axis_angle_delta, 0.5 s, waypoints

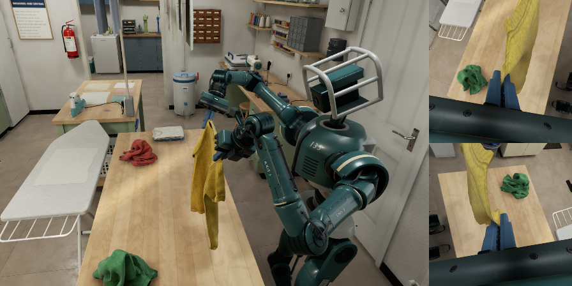R 486 -113 1340, 38 55 -75, 92 -11 38, 2. L 483 126 1339, 39 -55 -74, -91 -13 -38, 3. Base. Camera 636 894 1790, -16 -88 -46, -99 17 2

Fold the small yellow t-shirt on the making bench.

right position: 0.0 -0.1 0.0; rotation: 0.50 -0.18 0.85 0.1; gripper: 0.0
left position: 0.0 -0.1 0.0; rotation: 0.72 -0.16 -0.68 0.1; gripper: 0.1
base: 0.0 -6.6 0.0
